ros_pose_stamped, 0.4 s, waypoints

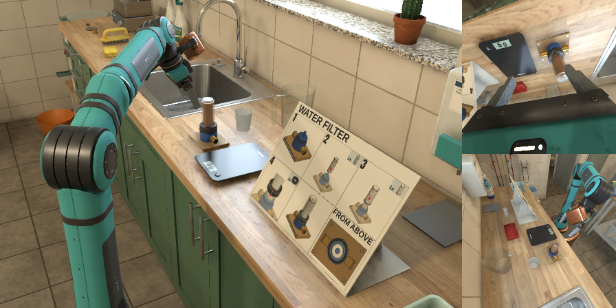R 519 423 199, 39 -6 -92, 12 99 -1, 100. Base. Camera -93 -766 771, 47 73 -50, 84 -54 0
pose: {position: {x: 0.5189, y: 0.4227, z: 0.1988}, orientation: {x: 0.058, y: 0.977, z: -0.016, w: 0.203}}
gripper: {position: 0.0999}
base: {forward: 0.0000, left: 0.0000, turn_left: 0.000}

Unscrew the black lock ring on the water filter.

pose: {position: {x: 0.5002, y: 0.4790, z: 0.1867}, orientation: {x: 0.082, y: 0.965, z: -0.023, w: 0.250}}
gripper: {position: 0.1100}
